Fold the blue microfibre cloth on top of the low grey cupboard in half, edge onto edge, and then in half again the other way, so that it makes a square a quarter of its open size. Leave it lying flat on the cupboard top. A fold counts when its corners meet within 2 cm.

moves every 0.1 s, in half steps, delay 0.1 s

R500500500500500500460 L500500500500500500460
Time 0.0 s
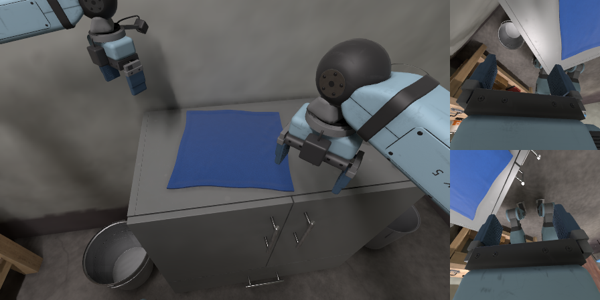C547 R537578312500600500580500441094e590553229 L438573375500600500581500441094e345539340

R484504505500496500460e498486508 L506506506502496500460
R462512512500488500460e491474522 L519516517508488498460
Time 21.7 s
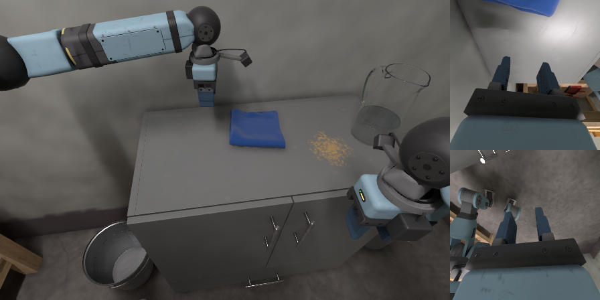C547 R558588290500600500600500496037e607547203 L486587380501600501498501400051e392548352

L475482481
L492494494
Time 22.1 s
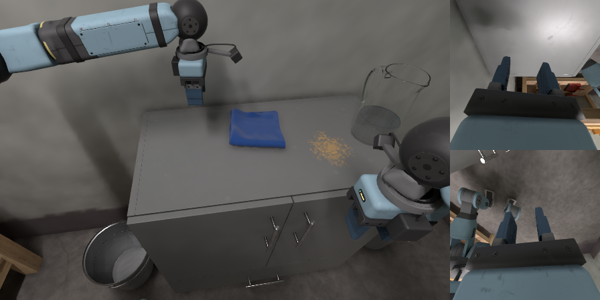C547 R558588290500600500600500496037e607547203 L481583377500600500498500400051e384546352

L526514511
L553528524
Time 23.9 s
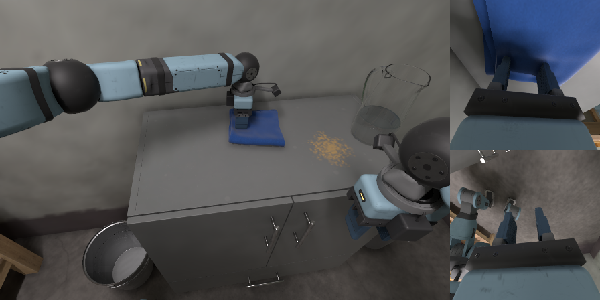C547 R558589290500600500600500496037e607547203 L513617393500600500498500400050e426557346

hold
hold
L500484498
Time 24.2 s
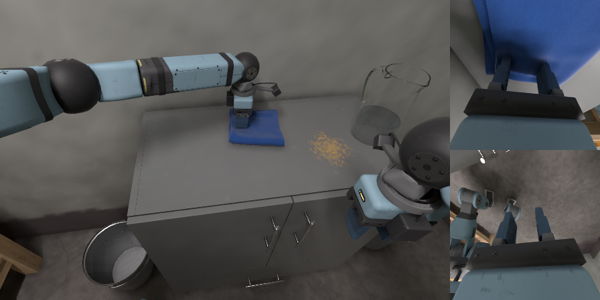C547 R558588290500600500600500496037e607547203 L513617393500600500498500400050e426557346

L501466488
L508466452
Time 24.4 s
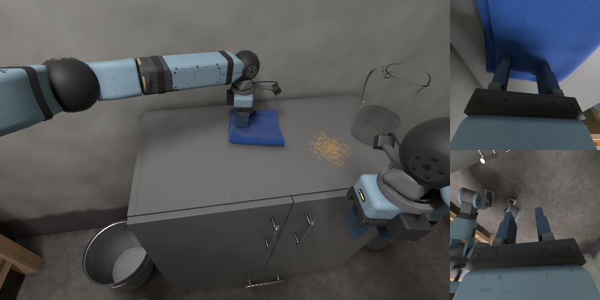C547 R558589290500600500600500496037e607547203 L513613392500600500498500400051e424556347

L517478419
L517496425
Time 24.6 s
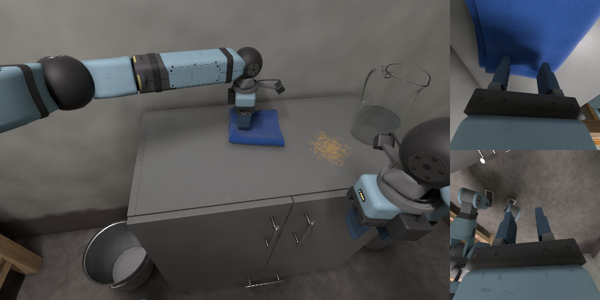C547 R558588290500600500600500496037e607547203 L514611386500600500498500400051e423556347

L514510447
L507518478
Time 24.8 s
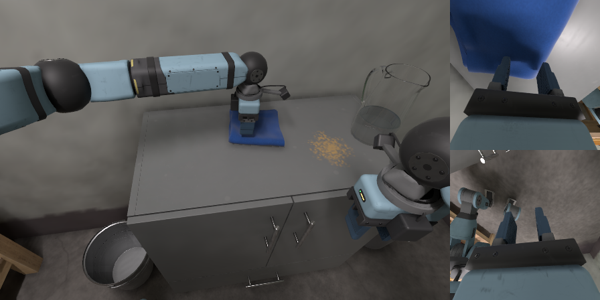C547 R558588290500600500600500496037e607547203 L516611377500600500498500400051e421558347

L502520500
L500518508
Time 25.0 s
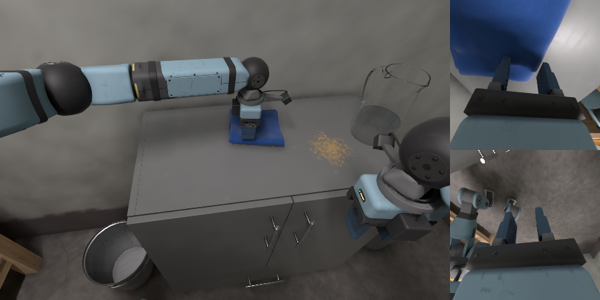C547 R558588290500600500600500496037e607547203 L516614377500600500498500400051e422559346

L500514510
L501508512
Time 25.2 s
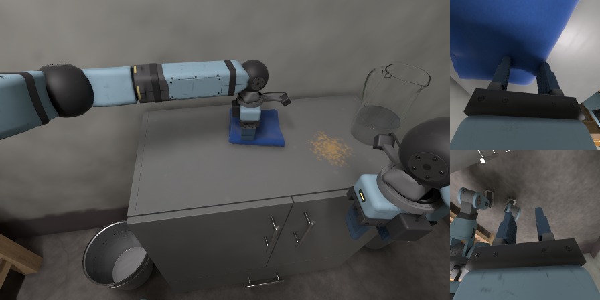C547 R558588290500600500600500496037e607547203 L516615378500600500498500400051e422559346

L501504514
hold
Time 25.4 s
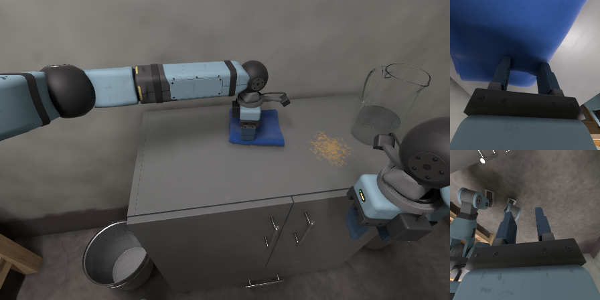C547 R558588290500600500600500496037e607547203 L517616380500600500498500400051e423559346

hold
hold
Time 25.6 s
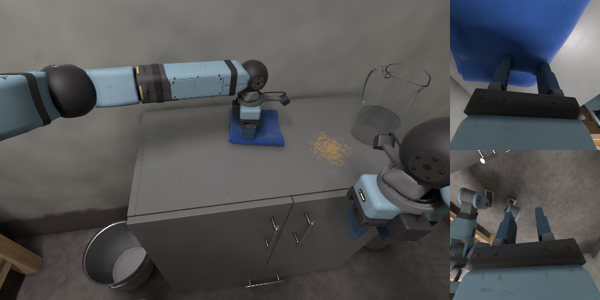C547 R558589290500600500600500496037e607547203 L517616380500600500498500400051e423559346

L498470500e492482508
L492438498e483468517
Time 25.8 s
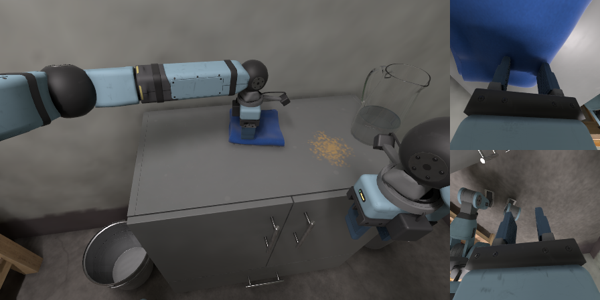C547 R558589290500600500600500496037e607547203 L517615380500600500498500400051e423559346

L473422487
L453424476
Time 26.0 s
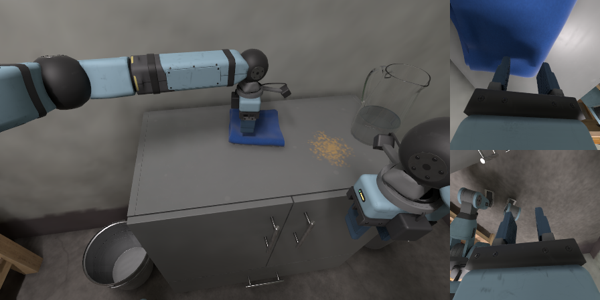C547 R558589290500600500600500496037e607547203 L514605378500600500498500400051e418554349

L437430471
L428438465
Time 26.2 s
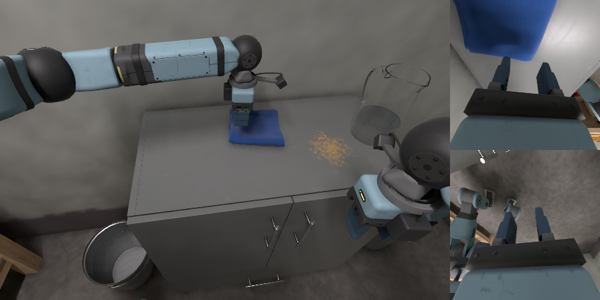C547 R558588290500600500600500496037e607547203 L507597375500600500498501400051e410552351

L424444461
L424450459
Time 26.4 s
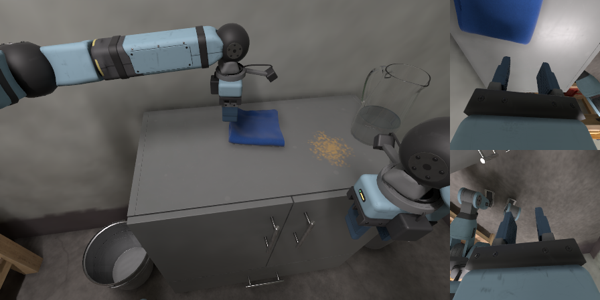C547 R558589290500600500600500496037e607547203 L501592372500600501498501400051e405552351

L434460465e430482503
L449470474
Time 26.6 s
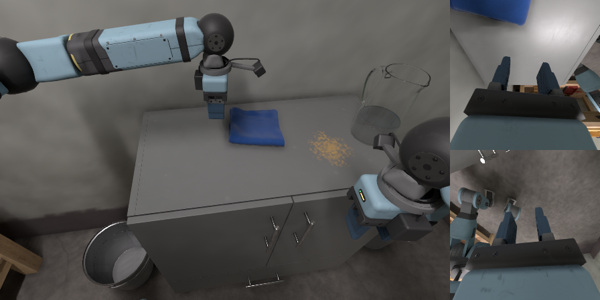C547 R558588290500600500600500496037e607547203 L491586367500600501498501400051e392549352

L471484487
L492496496
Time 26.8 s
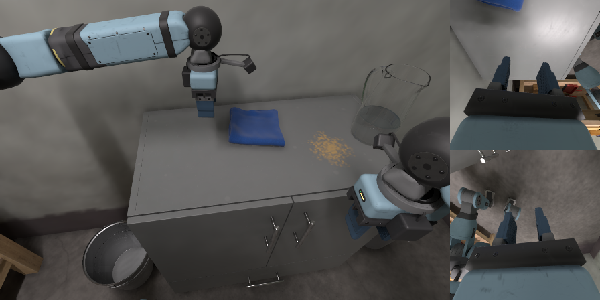C547 R558588290500600500600500496037e607547203 L488584365500600501498501400051e390548352

hold
hold
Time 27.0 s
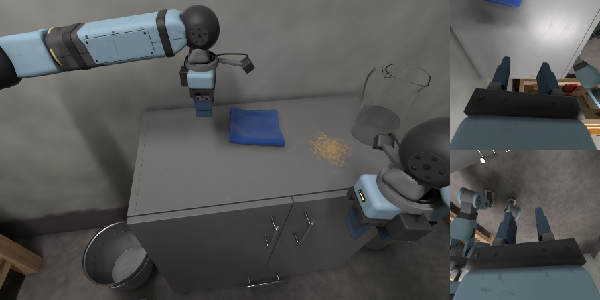C547 R558589290500600500600500496037e607547203 L488583365500600500498500400051e389548352

hold
L500500500
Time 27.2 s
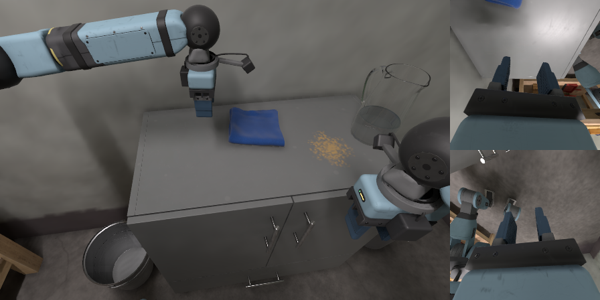C547 R558589290500600500600500496037e607547203 L488583365500600500498500400051e389548352

hold
hold
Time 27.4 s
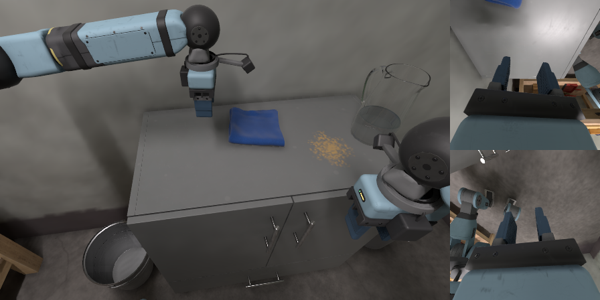C547 R558589290500600500600500496037e607547203 L488583365500600500498500400051e389548352

hold
hold
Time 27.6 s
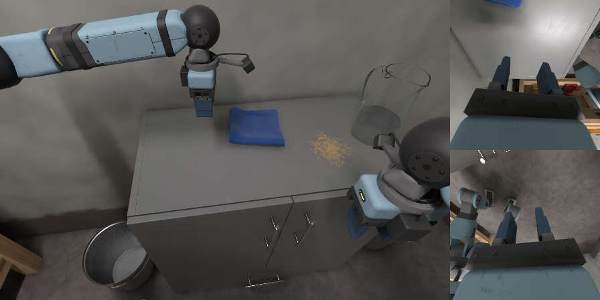C547 R558589290500600500600500496037e607547203 L488583365500600500498500400051e389548352

hold
hold
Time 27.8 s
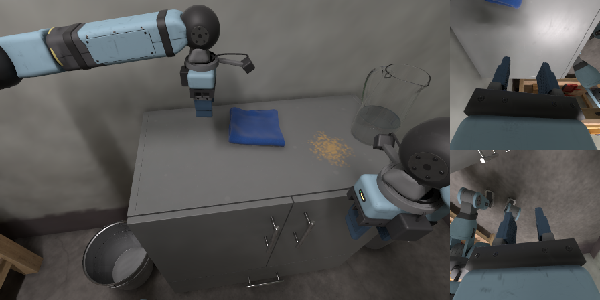C547 R558588290500600500600500496037e607547203 L488583365500600500498500400051e389548352

done
